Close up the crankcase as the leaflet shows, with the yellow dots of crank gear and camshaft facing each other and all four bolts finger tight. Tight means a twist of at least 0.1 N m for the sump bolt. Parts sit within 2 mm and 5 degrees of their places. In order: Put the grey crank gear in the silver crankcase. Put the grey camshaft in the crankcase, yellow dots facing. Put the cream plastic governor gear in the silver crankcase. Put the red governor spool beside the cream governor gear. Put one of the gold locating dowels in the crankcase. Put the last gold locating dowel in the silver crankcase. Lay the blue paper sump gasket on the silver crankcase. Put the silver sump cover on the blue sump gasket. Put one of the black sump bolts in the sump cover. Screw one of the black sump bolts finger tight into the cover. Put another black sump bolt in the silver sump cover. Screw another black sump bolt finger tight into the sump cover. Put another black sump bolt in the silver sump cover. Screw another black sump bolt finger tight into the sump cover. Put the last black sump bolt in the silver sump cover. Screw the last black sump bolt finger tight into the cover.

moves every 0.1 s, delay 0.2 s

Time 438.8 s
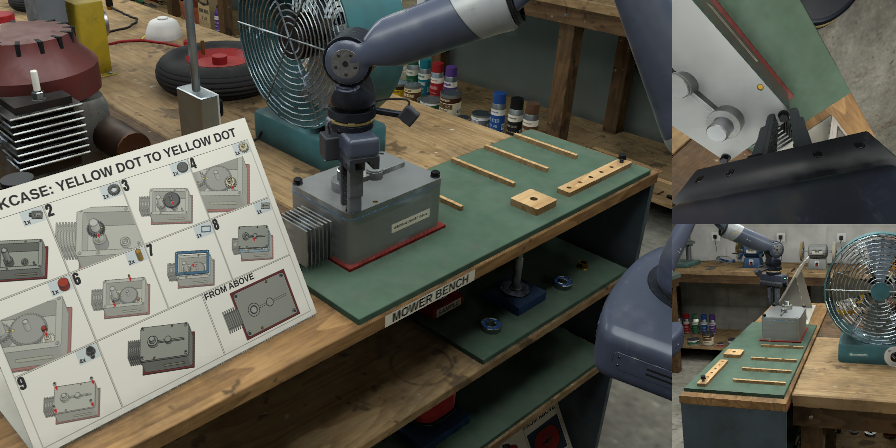C528 R506634514500600499531499405020e578535494

R502499500500463500500
R502500500500446501500
R501499501500441501500
R501499501500441500500
R501499500500441500500
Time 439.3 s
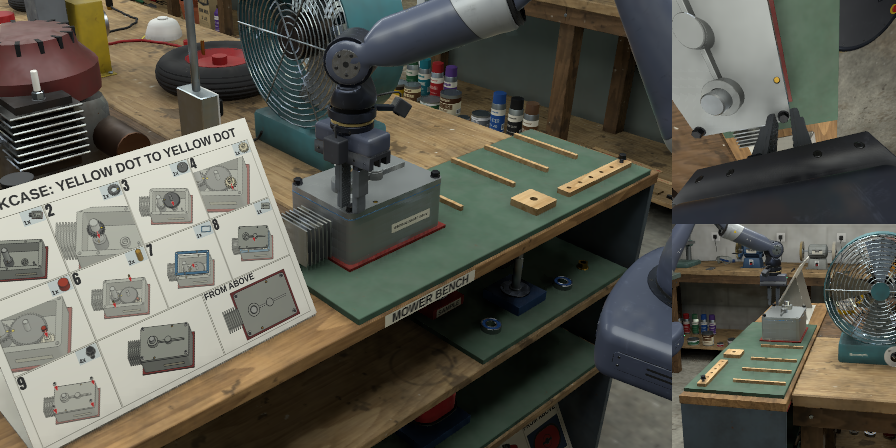C528 R506634514500600500585500448020e578535494

R501499500500440500500
R501499500500440500500
R501500500500440500500
R501499500499440500500
R502499500499440500500
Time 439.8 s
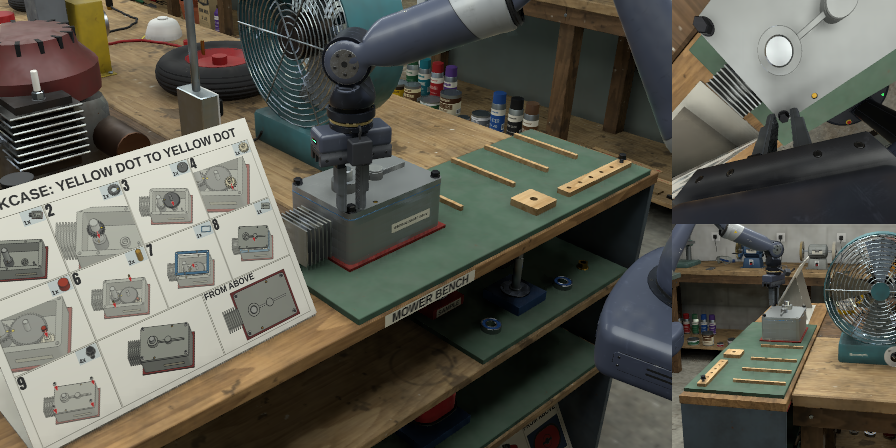C528 R506634514500600500584500554020e578535494

R501499500500440501500
R501499501500441501500
R501499501500441500500
R501500500500454500500
R501499499500478500500
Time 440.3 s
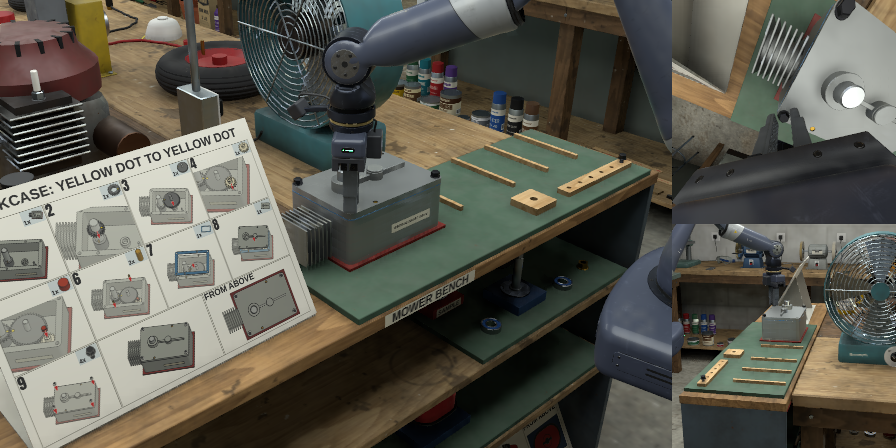C528 R506634514500600500488500599020e578535494

R502499500
hold
hold
hold
R501499500500500500493
hold
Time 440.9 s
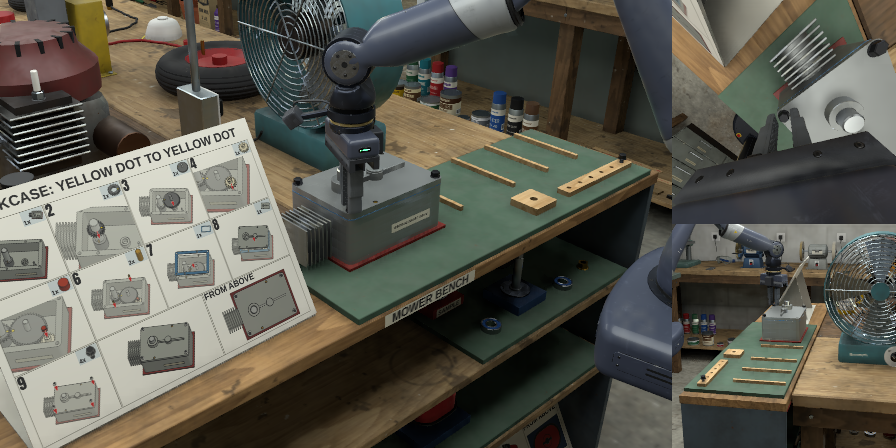C528 R507634514501600500469500595020e578535494

hold
R501499500500500501495
hold
R501499500500500500500
hold
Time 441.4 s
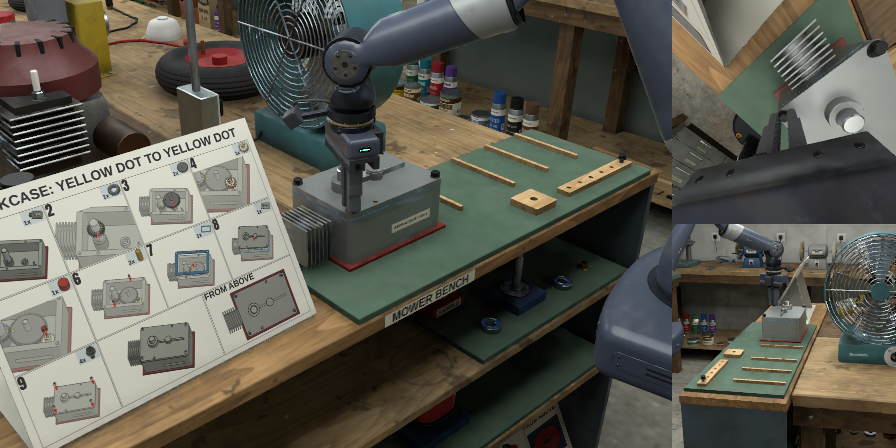C528 R506634514500600500469500595012e578535494

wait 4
R501499500500509500500
R501499500500525500500
R501499500500536500500
R501499500500539500500
R501499500500539500500
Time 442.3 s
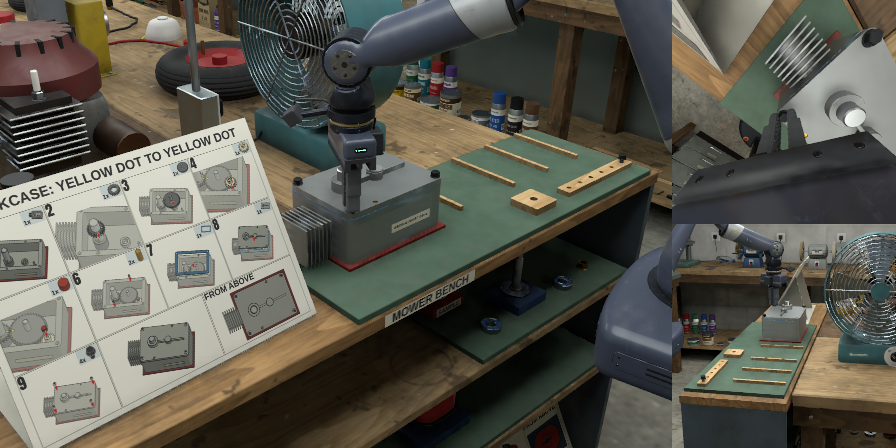C528 R506634514500600500493500600012e578535494

R501499500500540500500
R501499500500540500500
R501499500500540500500
R501499500500539500500
R501499500500539500500
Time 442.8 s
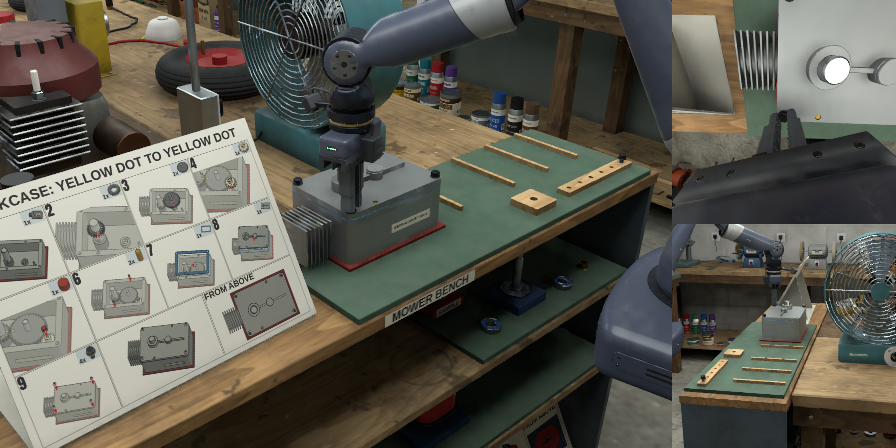C528 R506634514501600500563500578012e578535494

R501500500500540500500
R501500500500540500500
R501499500500540500500
R501499500500539500500
R501499500500539500500
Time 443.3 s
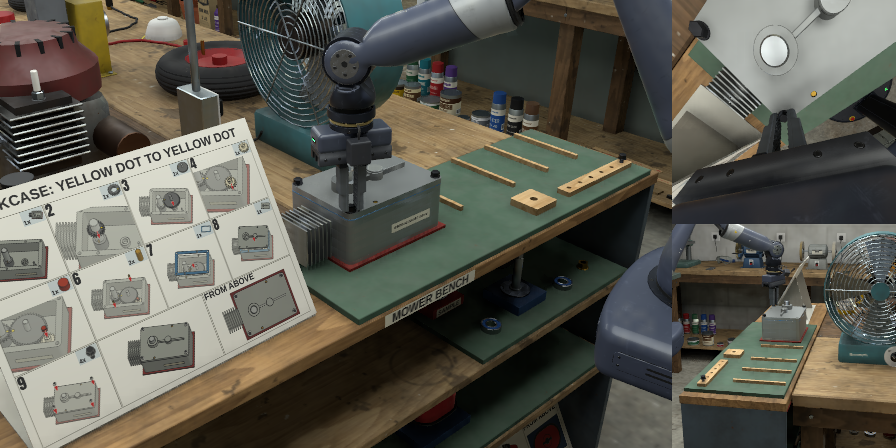C528 R506634514500600499599500515012e578535494

R501499500500539500500
R501499500500540500500
R501499500500540500500
R501500500500539500500
R501500500500539500500
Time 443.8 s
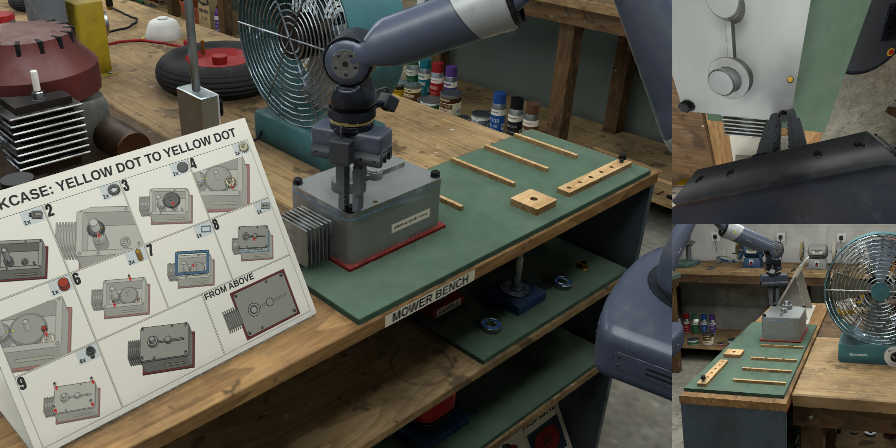C528 R506634514500600499582500443012e578535494

R501499500500540499500
R501499500500531499500
R501499500500515500500
hold
hold
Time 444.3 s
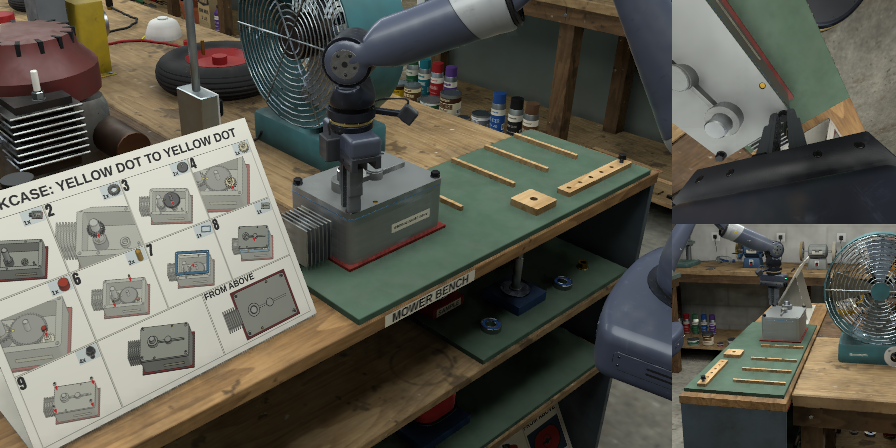C528 R506634514500600499532499405012e578535494

R501499500500500500514
R501499500500500500508
hold
hold
hold
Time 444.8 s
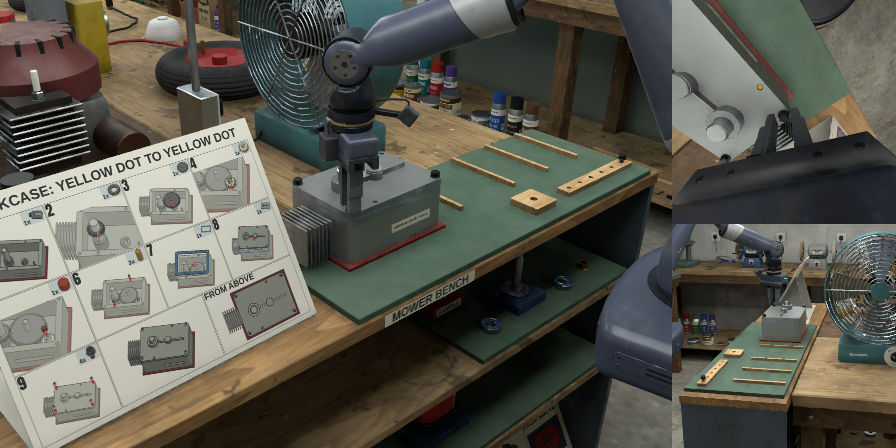C528 R506634514500600499531499405020e578535494

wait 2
R502500501500492501500
R502500501500484501500
R501499500500481500500
R501499500500482500500
R501500500500482500500
R501499500500482500500
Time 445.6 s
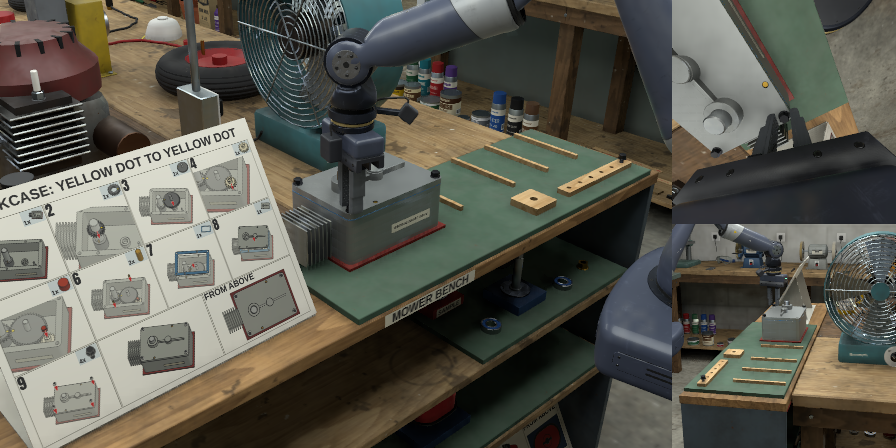C528 R506634514500600499551500414020e578535494

R501499500500481500500
R502499500500481500500
R502500500500482500500
R502499500500482501500
R501499501500482501500
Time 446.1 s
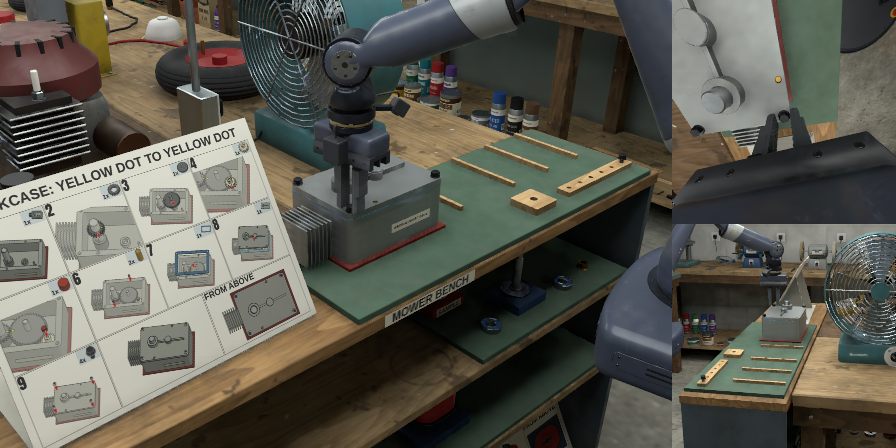C528 R506634514500600500578499437020e578535494

R501499501500482500500
R501500501500482500500
R502500500500482500500
R502499500500482500500
R501499500500481500500
